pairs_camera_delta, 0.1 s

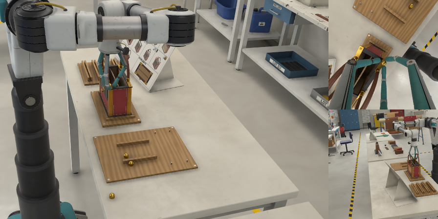R -211 -95 1548, -8 85 53, -93 12 -33, 20, tips 0 -16 199, 16 5 200, -14 10 199. Base. Camera 909, 8 -85 -53

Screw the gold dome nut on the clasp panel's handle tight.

position x=+0 y=+0 z=+0 rotation rx=+2.6 ry=-28.1 rz=-18.0 thumb thumb_x=+0 thumb_y=+1 thumb_z=+0 index index_x=+1 index_y=+2 index_z=+0 middle middle_x=+1 middle_y=+0 middle_z=+0 | base forward=+0 left=+0 turn_left=+0.0
